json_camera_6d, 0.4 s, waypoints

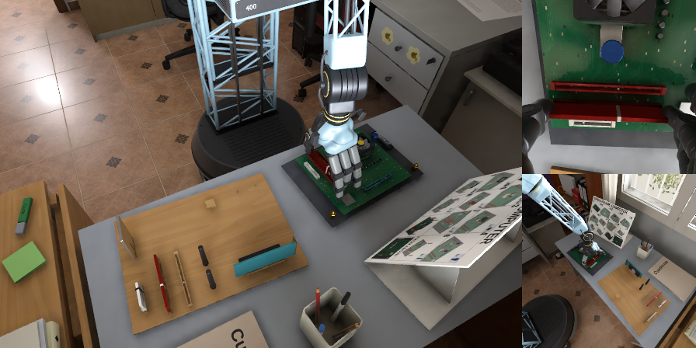R 179 -26 974, 1 61 79, 52 67 -53, 124, tips 0 -75 176, 30 94 176, 0 72 178, -30 95 176. Camera 1552, -1 -61 -79
{"arm": {"position": [0.179, -0.026, 0.974], "rotation": [0.853, -0.417, 0.314, 0.522, 0.671, -0.527], "gripper": 0.124, "thumb": [0.000, -0.075, 0.176], "index": [0.030, 0.094, 0.176], "middle": [0.000, 0.072, 0.178], "ring": [-0.030, 0.095, 0.176]}}

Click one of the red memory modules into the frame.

{"arm": {"position": [0.178, -0.020, 0.984], "rotation": [0.853, -0.417, 0.313, 0.521, 0.674, -0.524], "gripper": 0.110, "thumb": [0.000, -0.048, 0.178], "index": [0.030, 0.094, 0.176], "middle": [0.000, 0.029, 0.178], "ring": [-0.030, 0.094, 0.176]}}
